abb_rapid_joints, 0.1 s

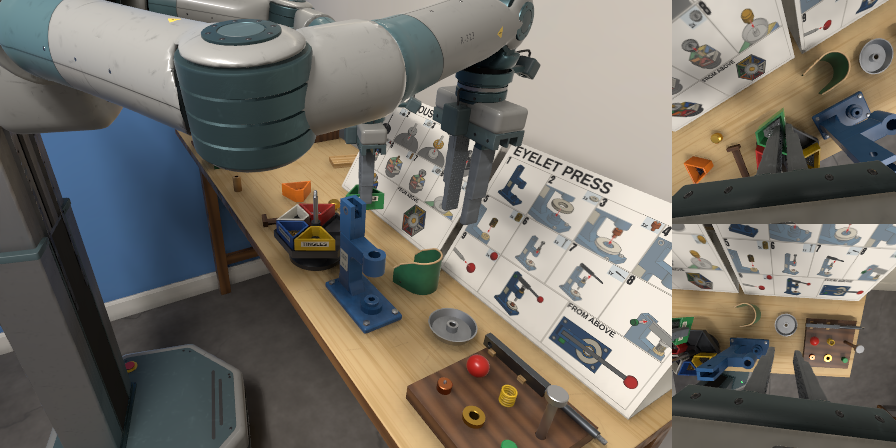R joints 82 54 -76 87 85 -97 22, 650 -421 257, 0 0 -100, 17 -99 0, 35. L joints 82 -4 -95 74 83 -84 72, 591 -149 147, 1 0 -100, -12 -99 -1, 8. Torso joints 848. Base. Camera 331 -933 574, 21 83 -52, 97 -24 1
T_ROB_R: MoveAbsJ [82.1,54.3,-76.4,87.3,85.0,-96.8,22.4], vmax, fine, tool0;
T_ROB_R: g_MoveTo 34.7;
T_ROB_L: MoveAbsJ [81.8,-4.3,-94.9,74.3,82.7,-83.7,72.3], vmax, fine, tool0;
T_ROB_L: g_MoveTo 8.1;
Set_torso [847.6];
Set_base [0.0,0.0,0.0];

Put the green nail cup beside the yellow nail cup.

T_ROB_R: MoveAbsJ [82.2,54.3,-76.4,87.3,85.1,-96.9,22.5], vmax, fine, tool0;
T_ROB_L: MoveAbsJ [82.0,-4.6,-94.5,75.3,82.9,-84.0,84.5], vmax, fine, tool0;
T_ROB_L: g_MoveTo 0.0;
Set_torso [846.3];
Set_base [0.0,-0.1,0.0];
